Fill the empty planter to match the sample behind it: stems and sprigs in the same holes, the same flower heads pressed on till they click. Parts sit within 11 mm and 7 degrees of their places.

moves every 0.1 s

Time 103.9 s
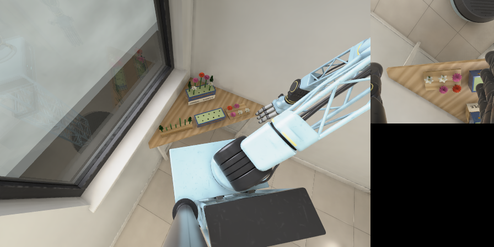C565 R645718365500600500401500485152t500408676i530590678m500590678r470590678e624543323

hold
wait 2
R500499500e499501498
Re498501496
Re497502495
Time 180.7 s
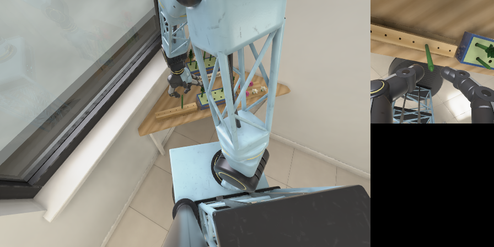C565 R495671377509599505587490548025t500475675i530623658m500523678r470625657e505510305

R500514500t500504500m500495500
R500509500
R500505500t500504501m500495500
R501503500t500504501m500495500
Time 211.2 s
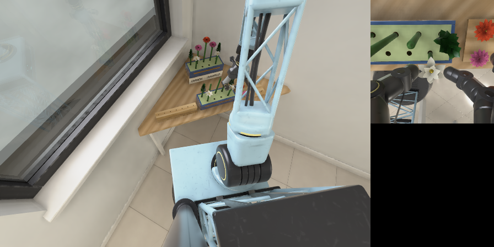C565 R574686401503600501597497524039t500467676i530597676m500528678r470606672e539521343

hold
R500500500
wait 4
Rt500510497m500487496
Rt500508498m500489498r500502499
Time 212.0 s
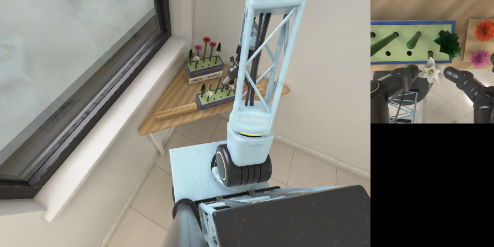C565 R574686401503600501597497524038t500467676i530597676m500528678r470606672e539521344

Rt500503499m500495499r500501500
Rt500499500m500499500
Rm500500499
Rt500499500m500500499
Rt500499500m500501500
Rt500497500m500502500
Rt500495500m500504500
Rt500496500
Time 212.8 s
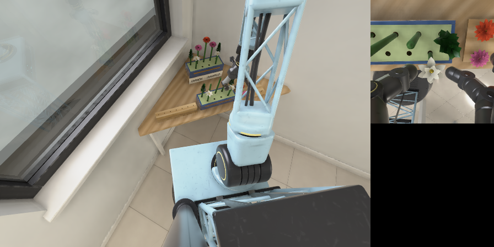C565 R574686401503600501597497524046t500463676i530597676m500532678r470606672e539521344

Rt500499500i500512493m500503500r500509494
R500499500i500520488m500502500r500511492
R500494500t500497500i500520487m500505500r500509494
R500486500t500494500i500513490m500508500r500512491
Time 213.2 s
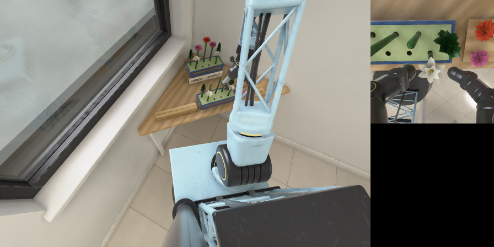C565 R574685400503600501597497524050t500462676i530612668m500535678r470612668e538521343

R505477500500504500500t500493500i500506495m500508500
R512471502500508500500i500504497r500506495
R525478504500512500500r500505496
R538491506499514500500t500498500i500505496r500504496
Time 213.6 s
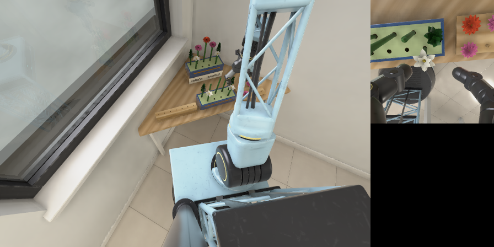C565 R579675402503600501599497514065t500455676i530619662m500543678r470622660e538517338

R545506508499516500500i500505495r500503497
R545515509500518500500i500505496
R542524507500518500500i500505496
R539531505500518500500
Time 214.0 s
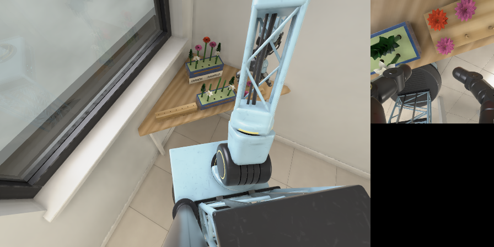C565 R598680404503600499599497489066t500454676i530623658m500543678r470624657e545524348

R528538504501515500500i500501499
R516540502501510499500i500501499
R506534500501506499500
R501525500
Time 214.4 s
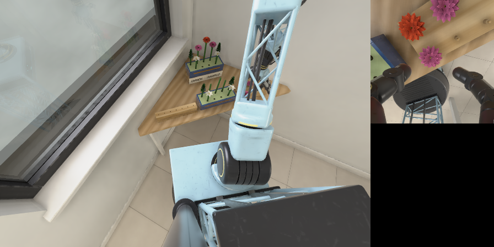C565 R606696405503600499596497472066t500454676i530623658m500543678r470624657e552535359

R500514500
hold
hold
hold
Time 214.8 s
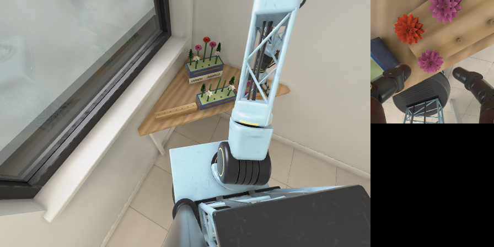C565 R606700405503600499596497472066t500454676i530623658m500543678r470624657e553537361

R499505500
R498512501
R499517501
R500518500t500502500m500498500
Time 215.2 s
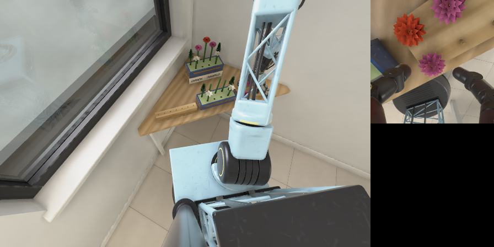C565 R605703406503600499596497472066t500454676i530623658m500543678r470624657e554539364

R500515499t500505500m500495500
R500510500
R500505500t500505500m500495500
R500503500t500505500m500495500
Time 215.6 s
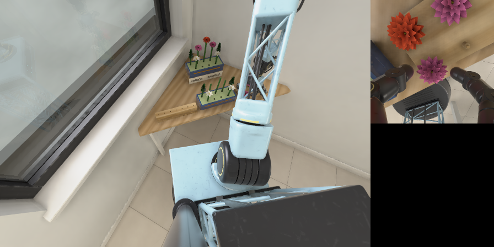C565 R605709406503600499596497472057t500459676i530623658m500539678r470624657e556542366

Rt500505500m500495500
Rt500505500m500495500
Rt500505500m500495500
Rt500502499i500501499m500497499
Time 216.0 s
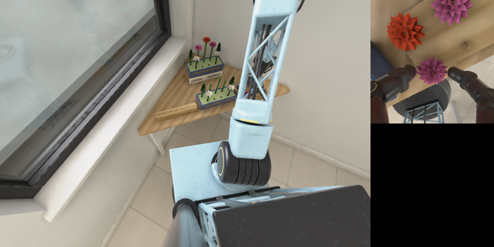C565 R605709406503600499596497472049t500463676i530623658m500535678r470624657e556542366

Rt500505499i500499501m500490498r500496503
Rt500509498i500495504m500484496r500493506
Rt500510498i500491507m500483496r500492506
Rt500512497i500492507m500483495r500492506
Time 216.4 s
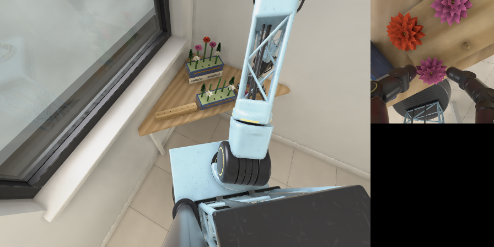C565 R605709406503600499596497472046t500463676i530616664m500533678r470617663e556542366

R500499500i500492506r500492506
R500495500i500492506r500492505
R500487500i500495504r500492505
R500471500r500492505
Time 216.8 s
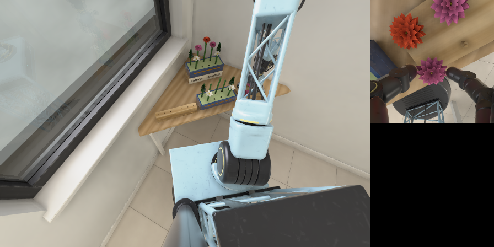C565 R605705405503600499596497472046t500464676i530607671m500533678r470607669e555541365

R499456499r500492505
R493452495500501500500i500501499r500492505
R486456489499503500500r500491504
R475462485499505500500
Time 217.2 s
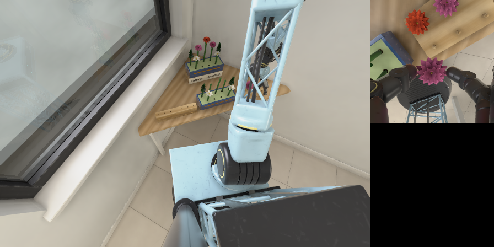C565 R602686403503600500595497469046t500464676i530604673m500533678r470597675e547529354

R464466482499506500500
R456470483499506500500
R452473486499507500500
R451475489499508500500
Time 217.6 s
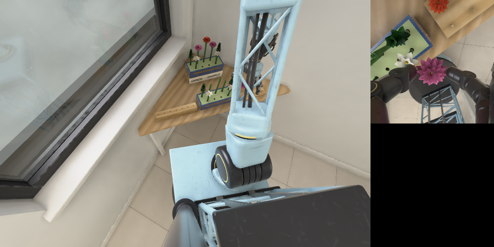C565 R583674396503600500591497459046t500464676i530603673m500533678r470595676e535518339

R450477491499507500500
R450480494499507500500
R450481497499507500500
R448483500499507501500
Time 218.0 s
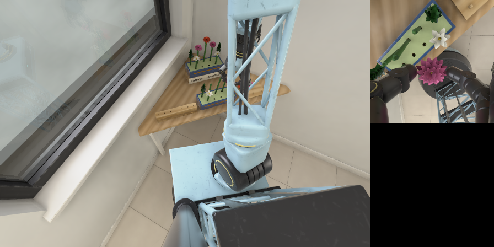C565 R562665394503600499586496450046t500464676i530603673m500533678r470595676e524513326

R446485502500507501500
R448492507500507500500
R453498510499505500500
R466506511499503501500
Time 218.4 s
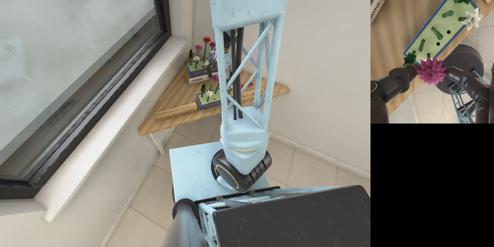C565 R541662398503600498582496442046t500464676i530603673m500533678r470595676e515512320

R481512508500502501500
R493511504
hold
hold
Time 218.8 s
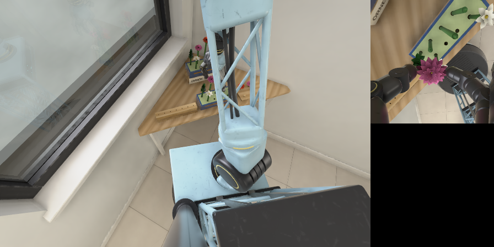C565 R538665399503600498581497441046t500464676i530603673m500533678r470595676e511514323

hold
hold
R501501501
R502503503
R502504504
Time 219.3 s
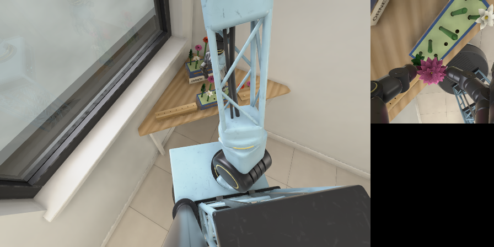C565 R538666400503600498581497441046t500464676i530603673m500533678r470595676e511514324

R502504504
R503503504
R503504504
R502505503
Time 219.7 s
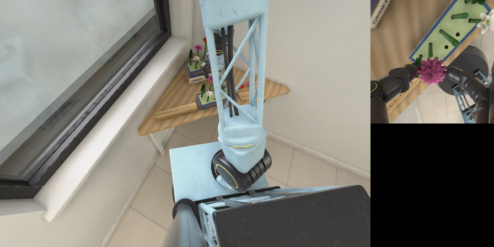C565 R539667401503600498581497441046t500464676i530603673m500533678r470595676e511516326

R501505502
R501504502
R501505502
R501506501
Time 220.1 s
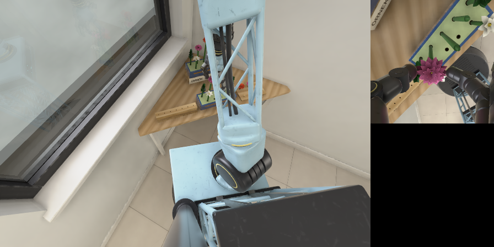C565 R540670403503600498581497441046t500464676i530603673m500533678r470595676e511517328

R501506501
R501505501
R500505500
R500506500
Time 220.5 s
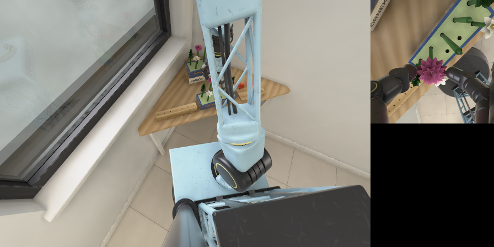C565 R540672403503600498581497441046t500464676i530603673m500533678r470595676e510518330

R500506500
R500506500
R500505500
R500505500
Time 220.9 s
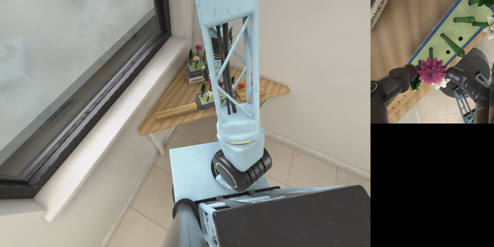C565 R540674403503600498581497441046t500464676i530603673m500533678r470595676e510519332

R500504500
hold
R500501500
R501502500
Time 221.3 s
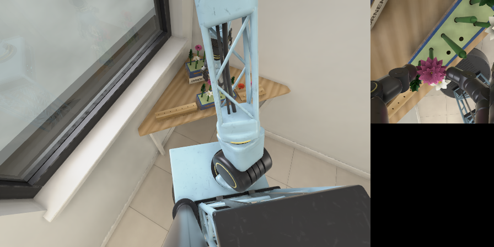C565 R540676403503600498581497441046t500464676i530603673m500533678r470595676e510520333

hold
R500500500
hold
hold
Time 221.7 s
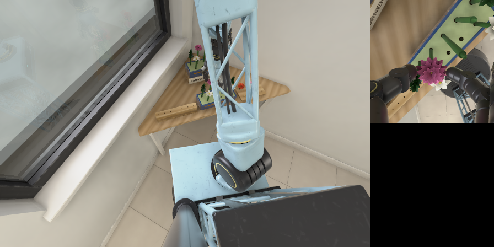C565 R540676403503600498581497441046t500464676i530603673m500533678r470595676e510520333

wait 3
Rt500508498i500503498m500488497
Rt500502500i500501499m500496500
Rt500499500i500501500m500501500
hold
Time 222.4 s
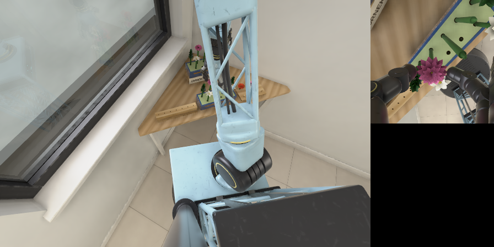C565 R540676403503600498581497441049t500463676i530602674m500534678r470595676e510520333

Rt500499500
Rt500499500i500501499m500501500
Rt500496500i500502499m500504500r500504498
Rt500495500i500501500m500505500
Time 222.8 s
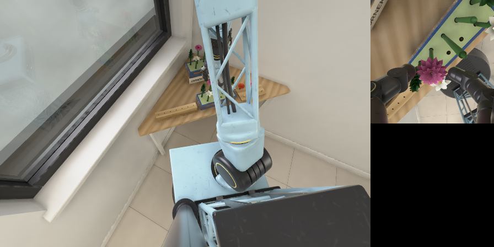C565 R540676403503600498581497441053t500460676i530605672m500537678r470596675e510520333

Rt500496500i500502499r500505498
Rt500499500i500511492m500502500r500515492
R500498500t500499500i500509493m500502500r500519489
R501491500t500496500i500514489m500504500r500519488
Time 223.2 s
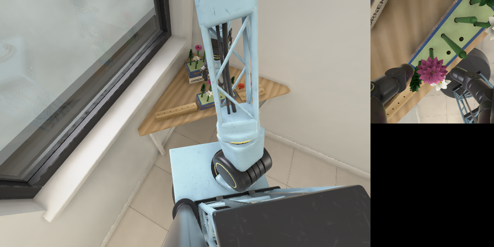C565 R540675403503600498581497441059t500458676i530610669m500540678r470613666e510520333

R503484500m500504500r500513490
R510478503i500510492
R521479507r500504496
R536489512i500505496
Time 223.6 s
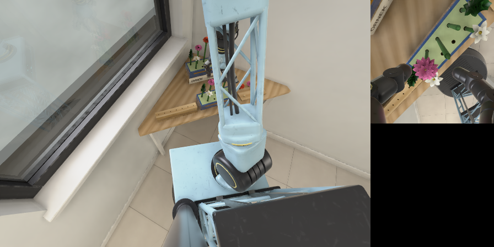C565 R545668404503600499581497441065t500455676i530617664m500543678r470623659e513517329

R546501515r500502498
R551509517i500505496
R551514517i500505495
R551516516
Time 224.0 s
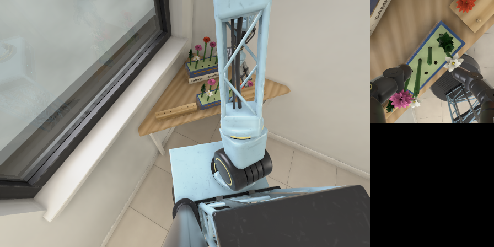C565 R568671412502600498581497441065t500455676i530621660m500543678r470624657e521521340

R550518516501501500500i500504496
R549520516i500503497
R549521515i500503497
R549522515
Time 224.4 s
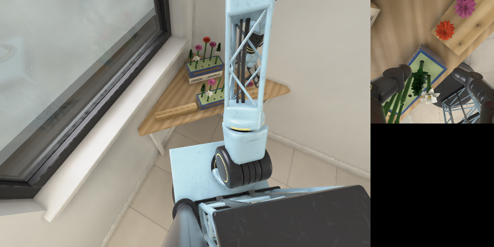C565 R589680418502600498581497441065t500455676i530620661m500543678r470625657e531530354

R549523515i500503497
R547525516i500503497
R545526515i500503497
R542526513i500506494
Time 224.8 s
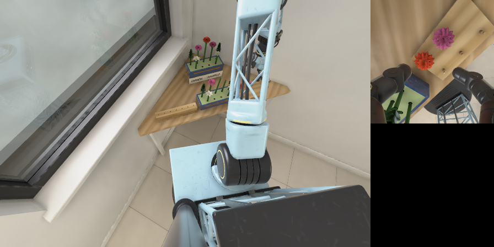C565 R609691424502600498580497441065t500455676i530617663m500543678r470625657e544541366

R536526511501500500500
R523523508
R511518504
R503509501
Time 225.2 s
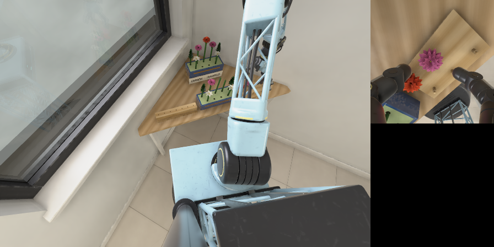C565 R617699427502600498581498441065t500455676i530619662m500543678r470625657e553550373

R501503500
hold
hold
R498505501t500501500m500499500
R498512501i500505496
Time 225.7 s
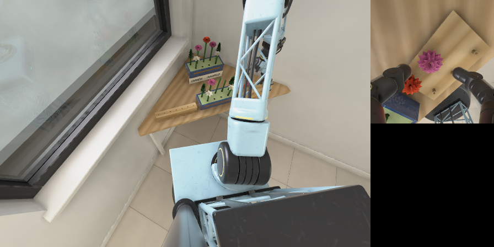C565 R617700427502600499581498441065t500455676i530619662m500543678r470625657e554551373

R498517501
R499518501t500502500i500505495m500499500
R500514500t500505500m500495500
R500510500
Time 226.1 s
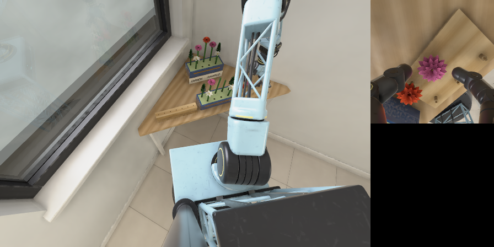C565 R617708427502600498581497441062t500456676i530621661m500542678r470625657e555555376

R500505500t500505500m500495500
R500503500t500505500m500495500
Rt500505500m500495500
Rt500505500m500495500
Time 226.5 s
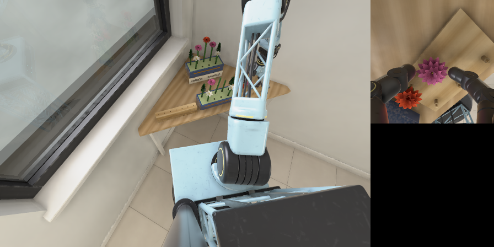C565 R617709428502600499581498441050t500462676i530619662m500536678r470625657e555556377

Rt500501500m500499500
Rt500503499i500505496m500494498r500499502
Rt500507498i500501499m500488497r500496504
Rt500511498i500496503m500483496r500493506
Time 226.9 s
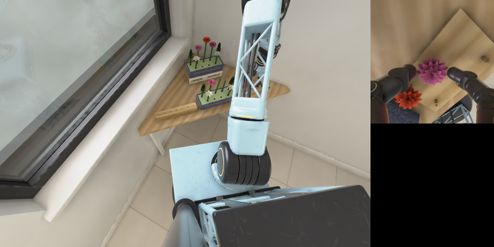C565 R617709428502600499581498441048t500463676i530620661m500534678r470624658e555556377

Ri500493506r500493506
Rt500511497i500494505m500484496r500492506
R500499500i500496503r500492506
R500494500i500496503r500492506
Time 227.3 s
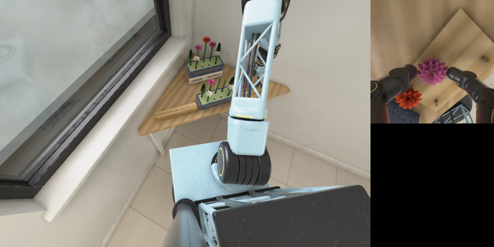C565 R617709428502600499581498441046t500464676i530611668m500533678r470614665e555556376

R499486499t500511498r500492505
R492472499500501500500i500498501r500492505
R482462498500502500500r500492505
R471459498500503500500r500492504
